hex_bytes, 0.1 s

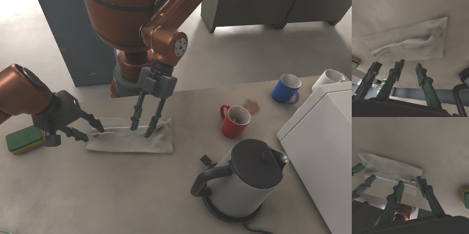R -220 578 351, 25 94 23, -84 32 -43, 45. L -62 566 368, -28 82 -50, 88 1 -48, 40. Camera 643, 6 81 59, 100 -8 0

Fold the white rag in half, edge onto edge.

82C7CF827749817958ACD80B7F38B5800800800B59
